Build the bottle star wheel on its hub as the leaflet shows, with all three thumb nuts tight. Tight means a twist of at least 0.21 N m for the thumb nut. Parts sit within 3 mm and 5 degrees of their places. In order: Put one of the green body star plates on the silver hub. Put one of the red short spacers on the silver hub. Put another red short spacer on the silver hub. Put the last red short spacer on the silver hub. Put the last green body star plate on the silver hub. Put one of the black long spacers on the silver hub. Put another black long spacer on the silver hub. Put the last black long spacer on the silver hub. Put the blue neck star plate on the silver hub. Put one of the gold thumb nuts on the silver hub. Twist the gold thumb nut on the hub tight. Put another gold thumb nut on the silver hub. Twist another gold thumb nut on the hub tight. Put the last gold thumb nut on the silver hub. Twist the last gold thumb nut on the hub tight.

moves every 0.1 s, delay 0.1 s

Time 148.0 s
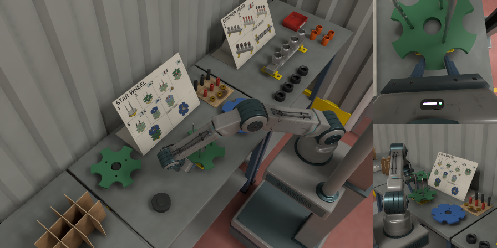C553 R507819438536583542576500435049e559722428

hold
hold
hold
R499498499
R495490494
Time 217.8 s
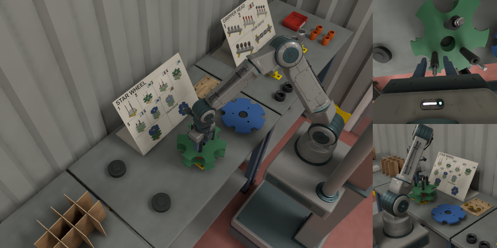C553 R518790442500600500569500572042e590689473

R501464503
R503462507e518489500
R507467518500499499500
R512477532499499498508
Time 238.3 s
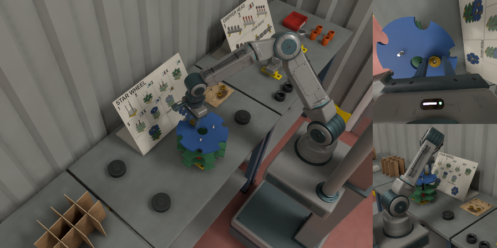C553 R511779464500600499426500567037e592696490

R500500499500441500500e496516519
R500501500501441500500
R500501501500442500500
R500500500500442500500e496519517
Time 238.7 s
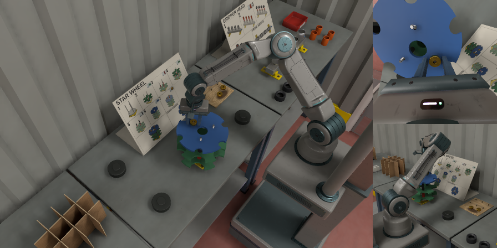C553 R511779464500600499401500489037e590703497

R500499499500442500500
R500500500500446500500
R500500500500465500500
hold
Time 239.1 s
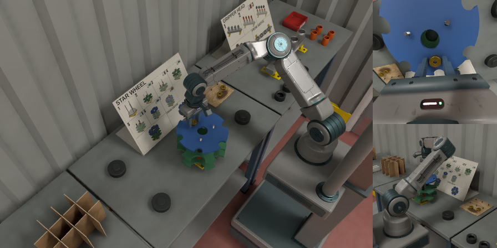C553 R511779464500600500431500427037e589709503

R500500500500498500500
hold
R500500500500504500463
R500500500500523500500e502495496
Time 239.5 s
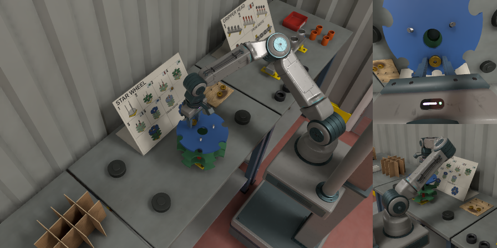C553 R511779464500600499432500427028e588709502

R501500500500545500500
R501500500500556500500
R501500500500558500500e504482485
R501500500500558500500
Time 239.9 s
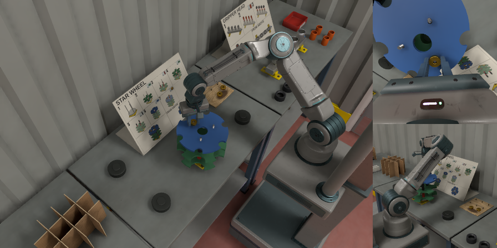C553 R511779464500600499401500490028e590703497

R501500500500559500500
R500500500500559500500e502485482
R500500500500558499500
R500500500500558499500
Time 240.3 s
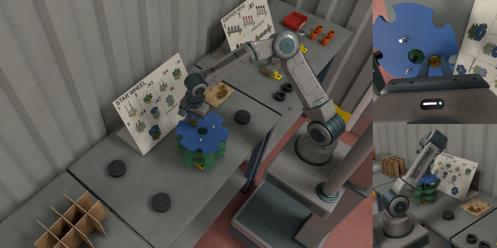C553 R511779463500600499426500567028e591697490

R500500500501558500500e501487481
R500500501501558500500
R500500501500558500500
R500500501500559500500
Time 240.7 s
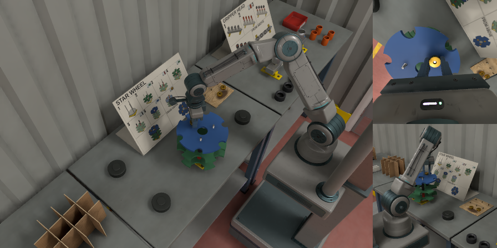C553 R511779463500600499500501600027e592692482

R500500501500559500500e500491482
R500500501501558500500
R500500501500558500500
R500500501500558500500
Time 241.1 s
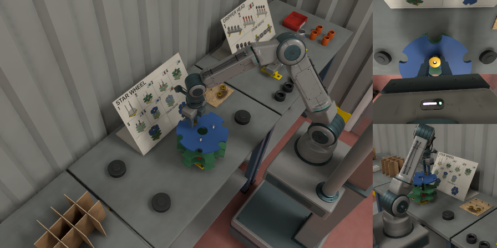C553 R511779463500600499574501567027e592688474

R500500501500558500500e499495486
R500499501500558500500
R500499501500558500500
R500499501500558500500
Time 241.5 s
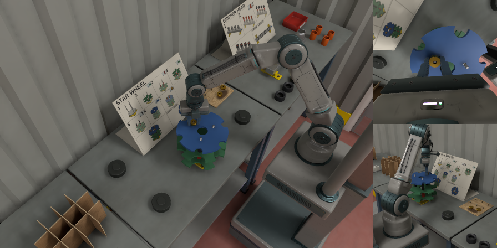C553 R511779463500600500600500490027e592686468

R500499501500559499500
R500499501500559499500e499498488
R500499501500558500500
R501499501500558500500
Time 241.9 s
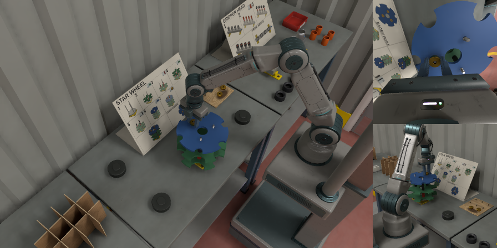C553 R511779463500600500559500419027e591685462

R501499501500554500500
R501499501500535500500
R501499501500514500500
hold
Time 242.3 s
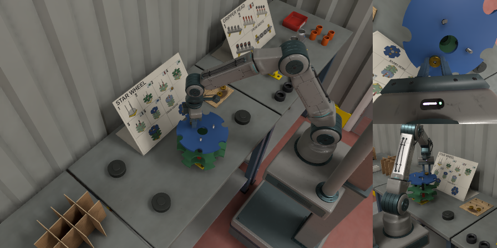C553 R511779463500600500511500401027e591684458

hold
R501499501500476500510
R501499501500453500500
R501499501500442500500
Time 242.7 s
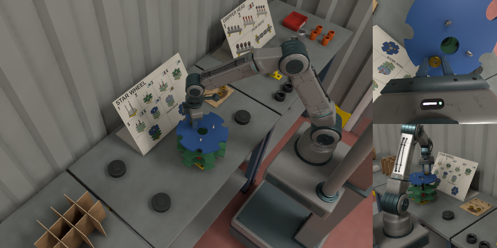C553 R511779463500600500541500409037e591684460

R500500500500442500500
R500501499500442500500
R500500500500442500500
R500500500500441500500
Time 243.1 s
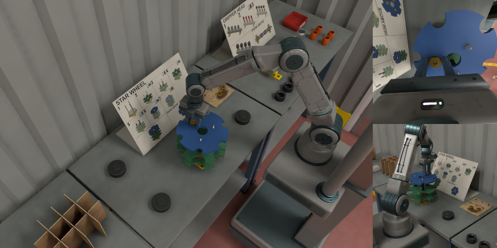C553 R511779463500600500595500469037e592685465

R500500500500441500500e501505517
R500500500500442500500
R501500500500442500500
R500500500500442500500
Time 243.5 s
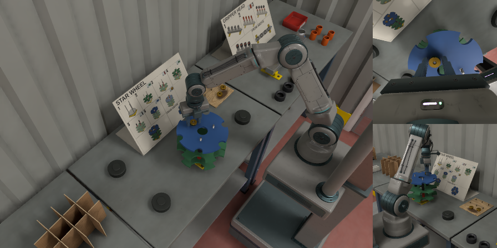C553 R511779463500600500586501550037e592687472

R500500500500442500500e500507519
R500500500500442500500
R501501500500442500500
R500500500500442500500
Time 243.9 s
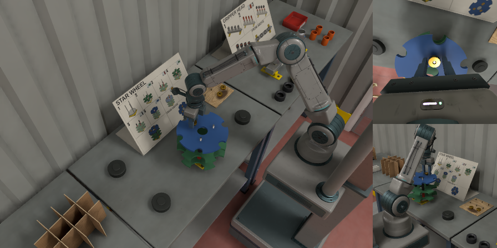C553 R511779463499600500521501598037e592690479

R500500500500442500500e499510520
R500500501500442500500
R500500500500442500500
R500500499500442500500e498514519
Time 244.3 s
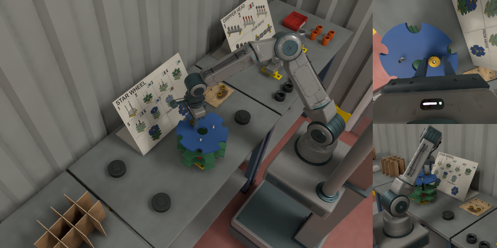C553 R511779463500600499441500581037e592694487

R500500500500442500500
R500501501500442500500
R500500500500441500500e497516518
R500500500500441500500
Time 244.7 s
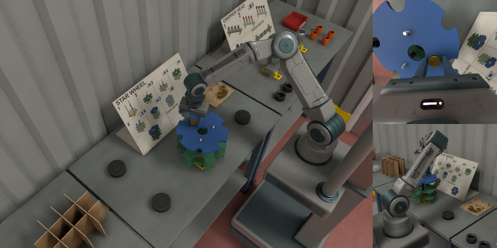C553 R511779463500600499401500510037e591700494

R500500500500442500500
R500500500500442500500e497518517
R500500499500446501500
R500500500500465501500
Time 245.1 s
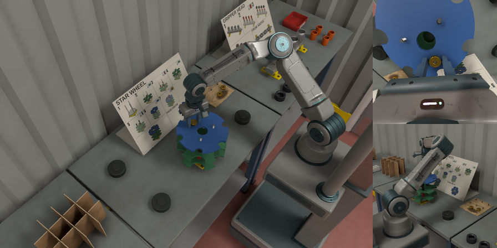C553 R511779464500600499424500435037e589707501

R501500500500486500500
hold
hold
R500500501500524500463
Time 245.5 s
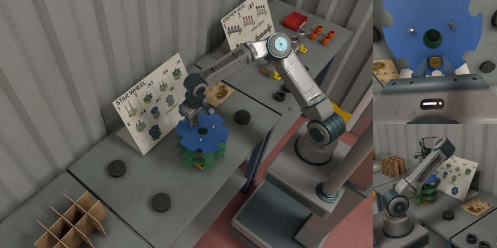C553 R511779464500600499433500426037e589708502

R500500500500547500500e503487489
R500500499500558500500
R501499500500558500500
R501499500500558500500e503483483
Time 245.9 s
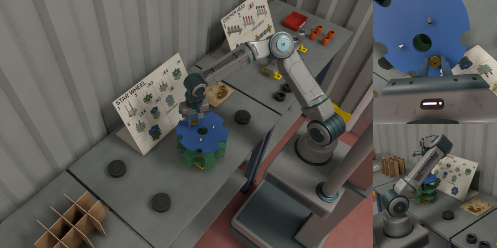C553 R511779464500600499401500490029e590702496

R501499500500558500500
R501499500500559500500
R500499500500559499500
R500499500500558499500e500488482
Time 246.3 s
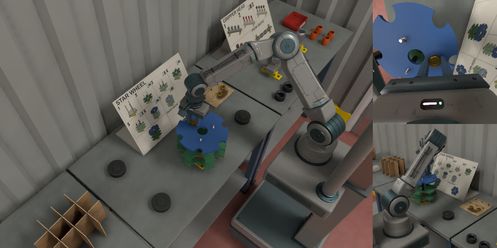C553 R511779463500600499426500567029e592695488

R500499500500558500500
R500499500500558500500
R500499501500558500500
R500499501500558500500e500492483
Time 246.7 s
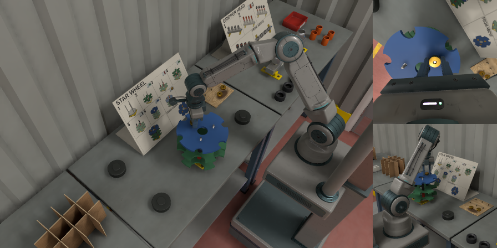C553 R511779463500600499500501600029e592691480

R500499501500559500500
R500499501500559500500
R500499501500558500500
R500499501500558500500e499495485
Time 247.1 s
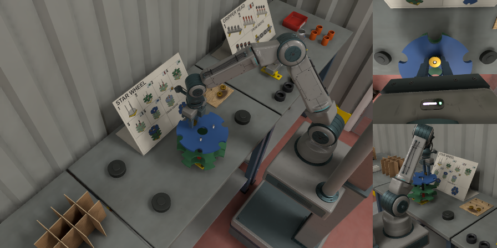C553 R511779463500600499574501567029e592687473

R500499501500558500500
R500499502500558499500
R500499502500558499500
R500499502501559500500
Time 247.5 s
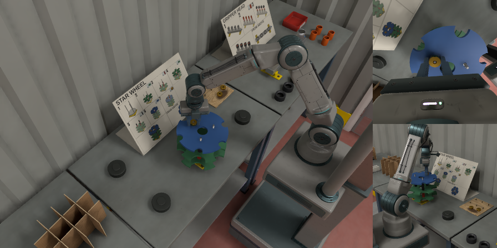C553 R511779463500600499600500490029e592686467

R500499502501559500500e499497487
R501499502501558500500
R501499502500558500500
R501499502500558500500
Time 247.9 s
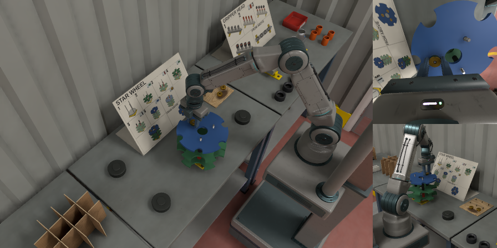C553 R511780463500600499559500420029e591685461

R501499502500554499500
R501499502500535499500
hold
R501499501500503500500
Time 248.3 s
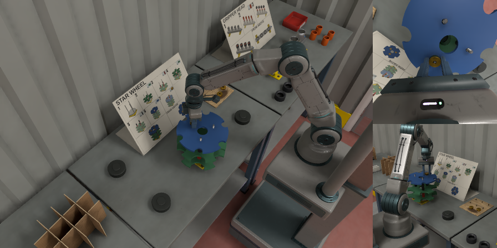C553 R511780463500600499511499401029e591684457

hold
hold
R501499501501476500510
R501499501501452500508
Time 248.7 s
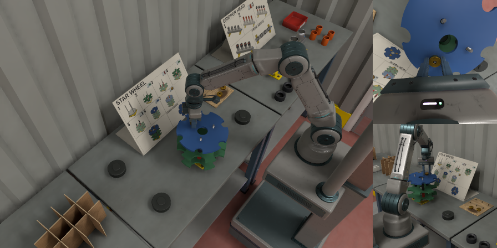C553 R511780463500600500521500402037e591684458

R501499501500441500500
R501500500500442499500
R500501500500442500500
R500500500500442500500
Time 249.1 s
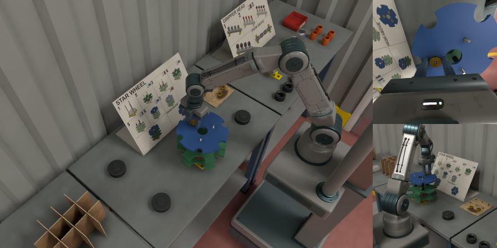C553 R511779463500600500587500450037e591685463

R501500500500442500500
R500500500500442500500e501504518
R500501500500441500500
R500500501500442499500
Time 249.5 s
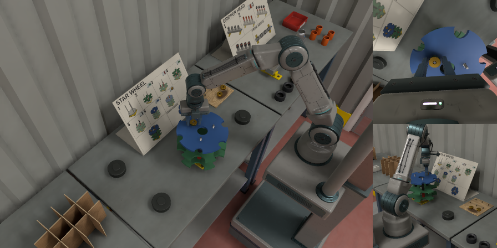C553 R511779463499600500598500521037e592686467

R501500499500442499500
R500500499500442500500
R500500500500442500500
R500500501500442500500e500508520
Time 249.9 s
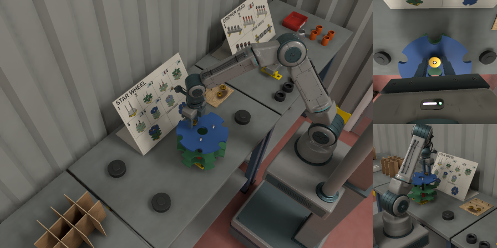C553 R511779463500600500540500591037e592688475

R500500500500442500500
R501500501500442500500
R501500500500442500500
R500500500500442499500e498513521
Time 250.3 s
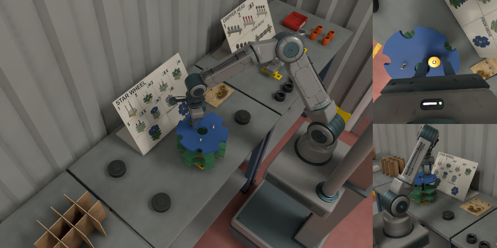C553 R511779463499600500459500591037e592692483

R500500500500442499500
R500500500500441500500
R500500499500441500500
R500500500500442500500e498516520
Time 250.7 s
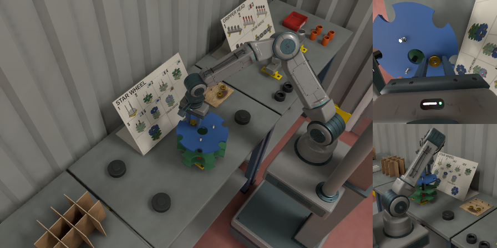C553 R511779463500600500405500530037e591697491

R499501501500442500500
R500501501500442500500
R500500499500442500500
R500500499500446500500e497518516
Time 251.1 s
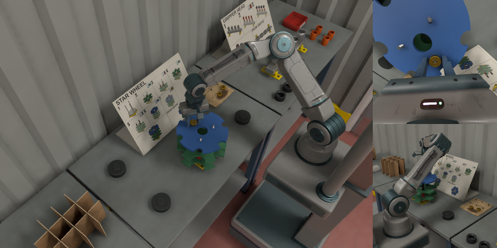C553 R511779464500600500413500450037e590704498

R500500500500465500500
hold
R501499500500498500500
hold
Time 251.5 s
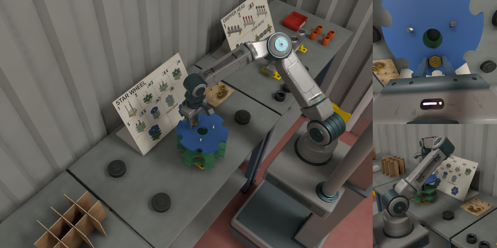C553 R511779464500600500433500426037e589707501

R500500500
R500500500500504500463
R500500500500523500500
R501500501500545500500
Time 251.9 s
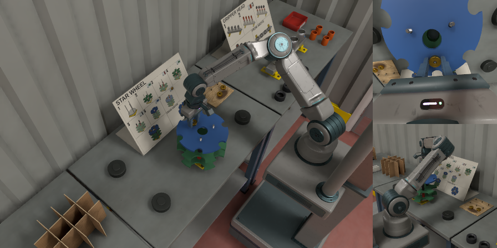C553 R511779463500600500424500435029e589706500

R501500501500556500500
R501500501500559500500e503484484
R501500500500559500500
R501500500500559500500
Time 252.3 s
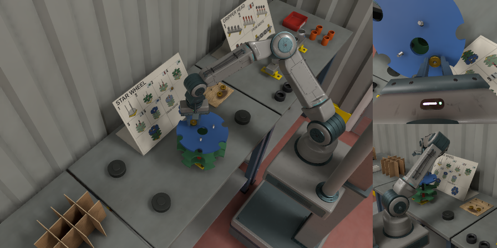C553 R511779463500600499401500511029e591699493

R501500501500558500500
R501500501500558500500e501487483
R500500501500558499500
R500500501500558499500
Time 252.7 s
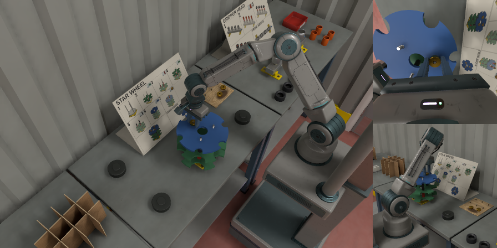C553 R511779463499600499441500581029e592693486

R500500501500559500500
R500500501500559500500e501491482
R500500501500558500500
R500500501500558499500
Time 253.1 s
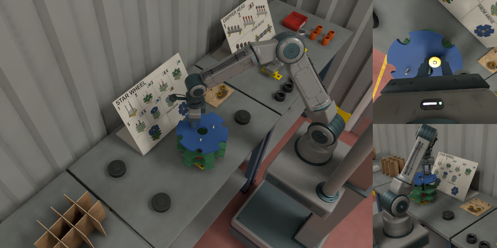C553 R511780463499600499521501598029e592689478

R500500501500558499500
R500500501501558500500
R500500501501558500500e500495485
R500500501501559500500
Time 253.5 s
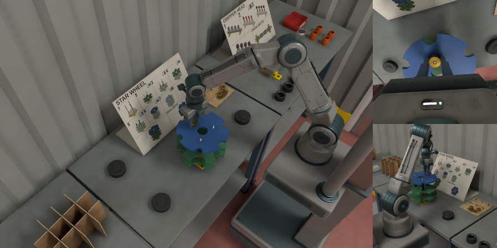C553 R511780463500600500586500551029e592687470

R500500501500559500500
R500499501500558500500
R500499501500558500500
R500499502500558500500
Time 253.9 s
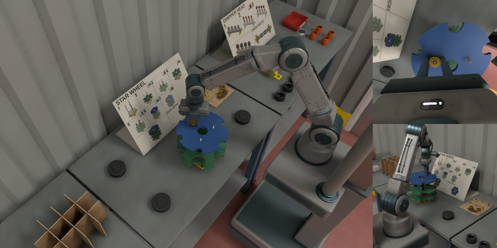C553 R511780463500600499595500470029e591685464

R500499502500558500500e498498489
R500499502500558499500
R501499501500559499500
R501499501500555500500
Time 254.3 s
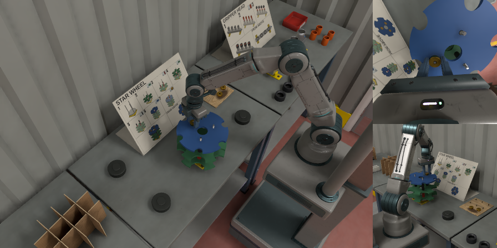C553 R511780463500600499541499409029e591684459

R501499501501535500500
hold
R501499501500502500500
R501499501500500500500
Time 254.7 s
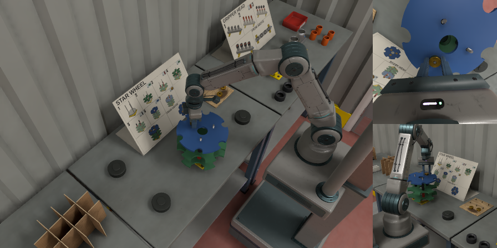C553 R511780463500600499511499401029e591684456

hold
R501499501500496499510
R501499501500477499508
R500499501500456500500
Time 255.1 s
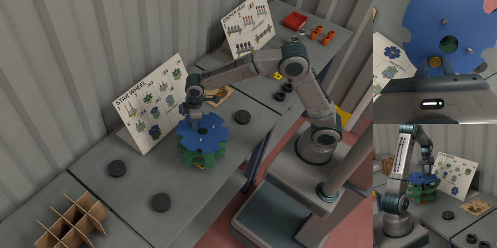C553 R511780463500600499522499403037e591684457

R500500500500446500500
R500501500500444500500
R500500500500444500500
R500500500500444500500
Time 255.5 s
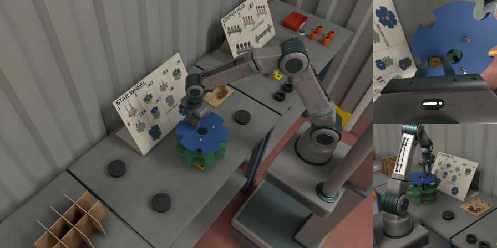C553 R511780463500600500585500447037e591685462

R501500500500444500500
R501501500500444500500
R500500500500444500500e501504517
R500500500500444500500
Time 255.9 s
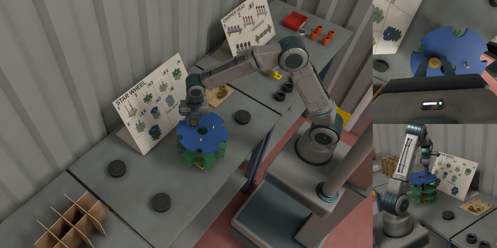C553 R511780463500600500597500525037e592686467

R500500500500444500500
R501500499500444500500
R500500500500444500500
R500500501500445499500
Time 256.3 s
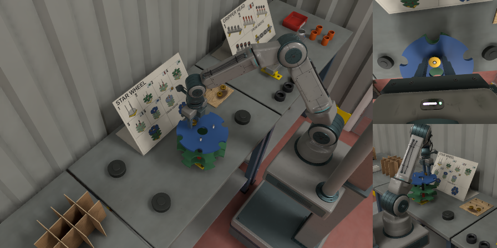C553 R511780463499600500549500587037e592687473

R500500501500445499500e500508519
R500500500500444500500
R500500500500444500500
R500500499500444500500
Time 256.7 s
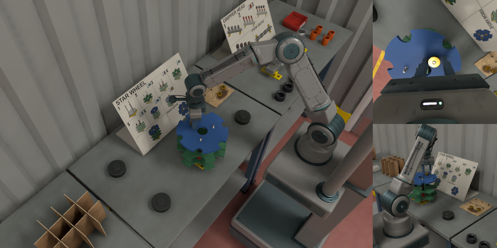C553 R511780463500600500472500596037e592691480

R500500500500444500500e499511519
R501500501500444500500
R500500501500444500500
R500500499500444500500
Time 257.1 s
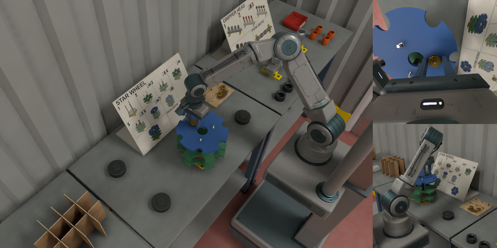C553 R511779464500600500411500546037e591695488

R500500499500445500500e498515520
R500500501500445500500
R500500501500444500500
R500501499500447500500
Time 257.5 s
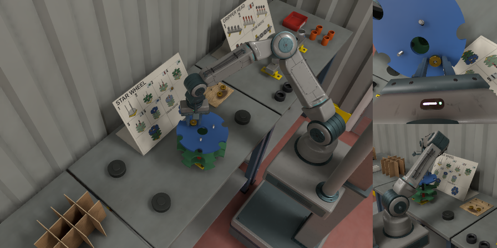C553 R511779464500600500405500469037e590701495

R500500499500466500500
hold
R500500500
hold
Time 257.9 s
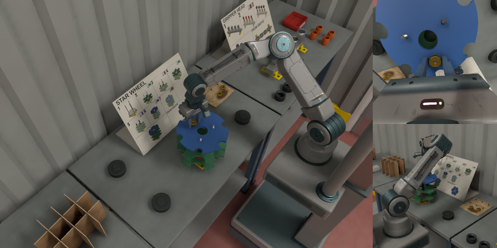C553 R511780463500600500419500442037e590703498

hold
hold
R500500500500523500463
R500500500500546500500e502489488
R501499500500556500500
